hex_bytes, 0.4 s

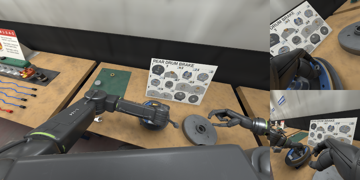R 359 422 127, -76 64 -9, -12 0 99, 19, tips 12 23 104, 20 55 105, 6 55 105, -8 33 56, -18 33 50. L 188 560 206, 13 99 -7, -48 0 -88, 6, tips 13 -26 104, 13 -50 105, 6 -38 53, -9 -36 47, -19 -35 43. Base. Head -3 54. Camera 643, 0 81 58, 100 0 0

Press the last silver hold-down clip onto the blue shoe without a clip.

800800800800800800C198008008008008008008008008008008008008008008007F9804832800800800FFF8008008008058117FF8008007F2800800800800800800800800800800800
